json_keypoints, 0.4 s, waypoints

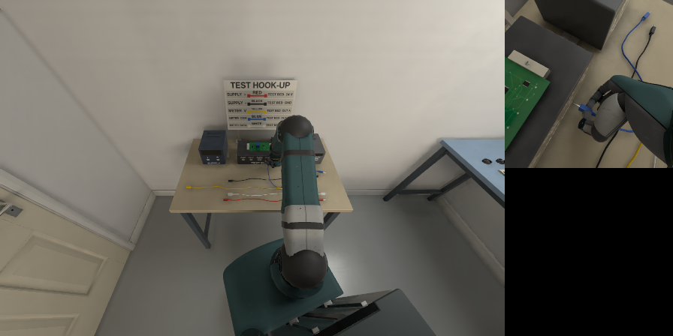R 645 -185 42, 50 45 -74, -26 -74 -62, 1, tips 18 35 106, 18 56 109, 6 45 63. Base. Head -20 50. Camera 13 147 840, 61 -22 -76, -34 -94 0
{"arm": {"points": [585.1, -238.6, 131.5, 647.7, -177.4, 48.7, 642.3, -192.8, 35.9], "thumb": [18.0, 34.6, 106.3], "index": [18.5, 56.0, 108.6], "middle": [6.4, 44.6, 63.2]}, "base": [0.0, 0.0, 0.000], "head": [-0.348, 0.866]}

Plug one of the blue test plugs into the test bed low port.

{"arm": {"points": [592.2, -245.4, 132.0, 655.2, -185.1, 49.0, 649.8, -199.8, 36.6], "thumb": [19.9, 50.3, 97.6], "index": [22.1, 41.0, 98.8], "middle": [6.4, 44.6, 63.1]}}
